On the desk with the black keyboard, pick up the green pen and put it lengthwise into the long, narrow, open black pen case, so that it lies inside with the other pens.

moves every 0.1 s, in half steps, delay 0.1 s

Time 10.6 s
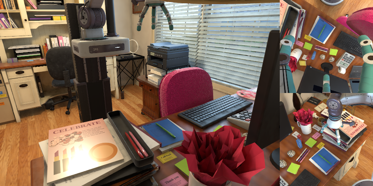C521 R515504440500600500586500550119t500431623i559534623m441534623e472430474

R497500499
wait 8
R497502499t500501500i499500500m501500500
R502522495t500512500i490494500m510494500
R505546488
R511572481t500511499i491495499m509495499
R514590475t500507499i491495499m509495499
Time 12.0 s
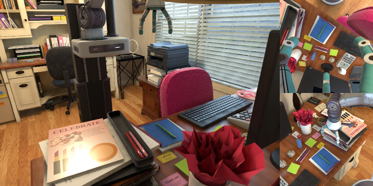C521 R516509439500600500586500550105t500441624i551530624m449530624e474431473

R513600473t500506500i490494500m510494500
R513600473t500505500i489494499m511494499
R514600475t500505500i489494495m511494495
R513600476t500506500i489494492m511494492
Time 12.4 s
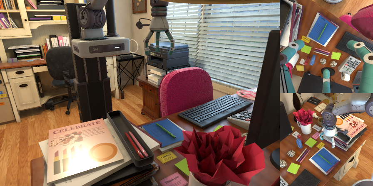C521 R519529434499600500586500550083t500449623i540523623m460523623e482441465

R510600479t500508499i492495492m508495492
R508602480t500509496
R508602485t500509494i497498496m503498496
R505604488t500509492
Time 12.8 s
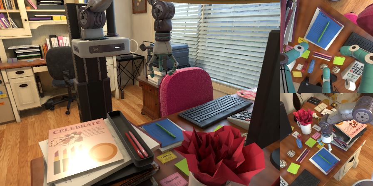C521 R522550430499600500586500550059t500458622i529517615m471517615e490455457

R503604492t500505495
R500604496t500503496
R499602498t500502497
R497600499t500503500i496498498m504498498
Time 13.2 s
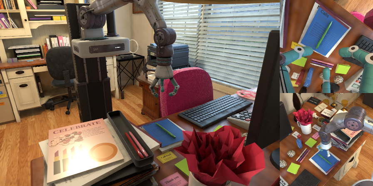C521 R524572428499600500586500550051t500466614i527516612m473516612e495472452

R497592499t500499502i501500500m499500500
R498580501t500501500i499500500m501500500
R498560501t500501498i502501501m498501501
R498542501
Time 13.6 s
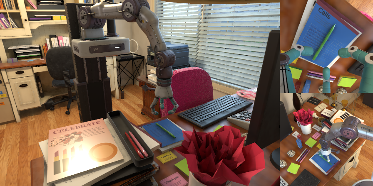C521 R524592427499600500586500550049t500467614i526515612m474515612e497489450

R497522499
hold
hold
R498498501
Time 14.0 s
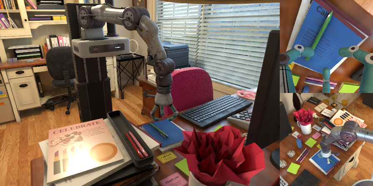C521 R524598427500600500586500550049t500469612i527516612m473516612e497495450

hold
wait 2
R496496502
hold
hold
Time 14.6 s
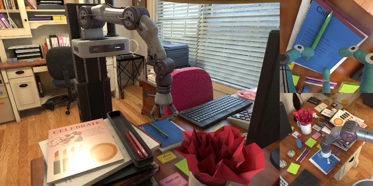C521 R524597427500600500586500550049t500469612i527516612m473516612e497495451

hold
R476508510500504500500
R456516520500508500500
R453518521500508500500
R463512516500508500500
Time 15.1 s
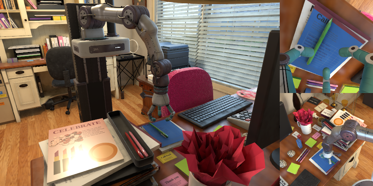C521 R520599429500600500588500548049t500469612i527516612m473516612e496494450

R479506511
hold
hold
hold
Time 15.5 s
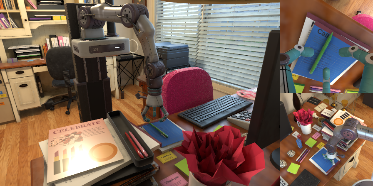C521 R515601432500600500589500545049t500469612i527516612m473516612e495493449

R510510479500494500500t500505499i496498499m504498499
R522522460500490500500
R520532463500490500500
R510536479499492498500t500505500i495497500m505497500
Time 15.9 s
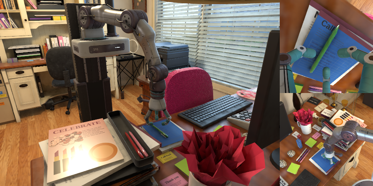C521 R518604426499600500587500549042t500473611i524514611m476514611e495498448

R503532492t500503499i497498499m503498499
R499524498t500504499i495497498m505497498
Rt500499499i498499499m502499499
Rt500501499i496498498m504498498
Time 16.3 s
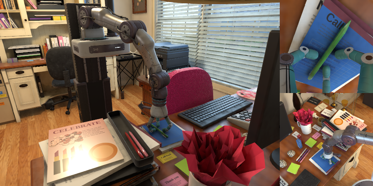C521 R519610425500600500586500551032t500477610i520511610m480511610e493508449

R498500501t500499500i500500501m501500500
Rt500502500i497498499m503498499
Rt500500501i501501501m498501501
Rt500505501i497498501m503498502
hold
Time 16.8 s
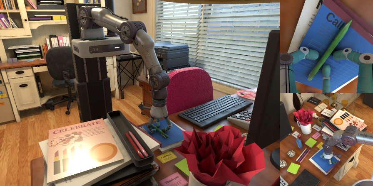C521 R519611425500600500586500551029t500477610i518510610m482510610e493508449

Rt500505501i497498501
Rt500504500i496498500m504498500
Rt500504500i496498500m504497500
Ri496498500m504497500
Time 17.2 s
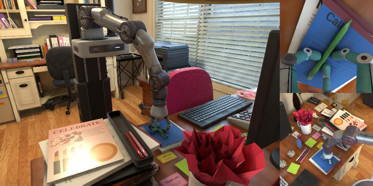C521 R519610425500600500586500551021t500483611i515509611m485509611e493508449

Rt500503500i496498500m504498500
Rt500504500i496498500m504498500
Ri496498500m504498500
Rt500498500i496498500m504497500
